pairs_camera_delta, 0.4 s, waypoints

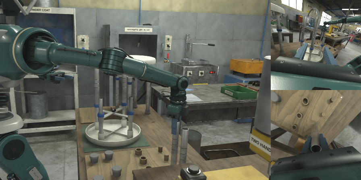R 172 171 1032, -2 97 25, 50 -20 84, 27. L -427 -73 1512, 87 14 -48, -50 21 -84, 56. Base. Camera 607, 2 -97 -25

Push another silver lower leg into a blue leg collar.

R: position x=+0 y=-14 z=-3 grip=-26 | L: position x=+0 y=+0 z=+0
